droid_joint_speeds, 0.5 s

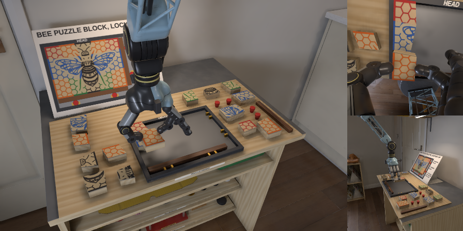R joints -25 46 -29 105 34 38 82, 710 39 88, 0 -1 -100, -28 -96 1, 42, tips 0 -36 159, 30 95 176, 0 30 160, -30 102 173. Torso joints 505. Camera 263 371 591, 58 -54 -62, -68 -74 1

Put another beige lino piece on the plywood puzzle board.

[0.25, 0.25, -0.06, -0.54, -0.03, 0.30, -0.06, 0.82, 0.000, 0.000, 0.000, 0.000, 0.000, 0.000, 0.000, 0.000, 0.000, 0.000, -0.002, 0.001, 0.001]
